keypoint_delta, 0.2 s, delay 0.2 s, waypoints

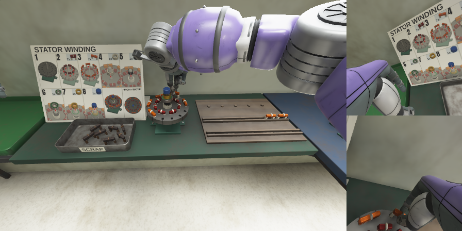R 6 272 463, 1 100 4, 44 -4 90, 0, tips 15 36 124, 16 57 125, 7 45 62, -10 42 56. L -434 181 274, 0 100 0, 46 0 -89, 21, tips 15 -22 124, 15 -71 125, 6 -43 74, -10 -40 66. Base. Head -3 41. Camera 385, 0 66 75, 100 0 0

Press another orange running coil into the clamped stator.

R500510501500501498500501498t502517494i503484494m500500500r500500500 L500500500498500504502500496t500500500i500500500m500500498r500499499 B500500500
